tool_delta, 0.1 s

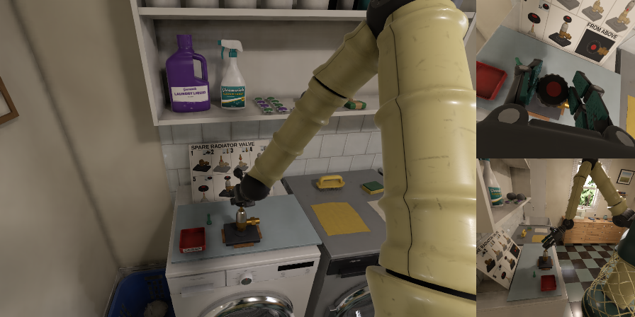R 11 547 685, -17 71 68, 97 -1 25, 54. Camera 761, 0 48 87, 100 0 0

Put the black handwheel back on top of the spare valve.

R498501503500500500491
